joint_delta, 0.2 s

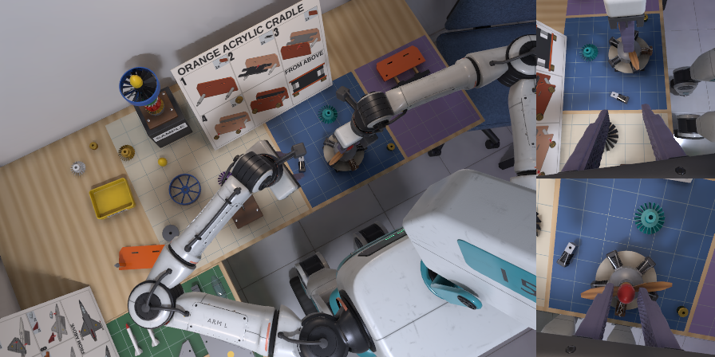R joints 96 28 -103 111 -89 79 -101, 392 -79 102, 0 0 -100, 6 -100 0, 37. L joints 82 54 -76 123 97 -75 -14, 391 107 186, 6 -42 -91, -99 -14 0, 50. Torso joints 369. Base. Camera 228 259 1124, 17 -9 -98, -45 -89 0

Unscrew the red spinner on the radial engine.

R495500503499499502760500 L500499500501499500502500 B500500500
